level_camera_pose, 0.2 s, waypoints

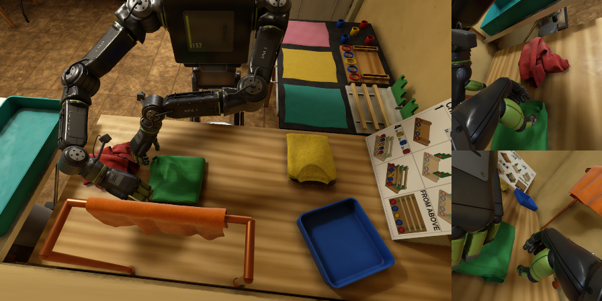R -275 715 267, 24 97 -8, 92 -25 -30, 36, tips 15 21 124, 21 72 125, 4 72 126, -12 73 122, -28 75 109. L -277 719 427, 15 99 9, 84 -17 52, 36, tips 15 -21 125, 21 -72 125, 4 -72 126, -12 -73 122, -28 -74 110. Base. Camera 812, 0 86 52, 100 0 0
R431679317524597492592475470036t500500500i500500500m500500500r500500500l500500500 L431680357515599509584483552036t500500500i500500500m500500500r500500500l500500500 B500500500

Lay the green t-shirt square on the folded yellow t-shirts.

R430679317524597492592475470036 L430680357515599508584483552036 B500457550
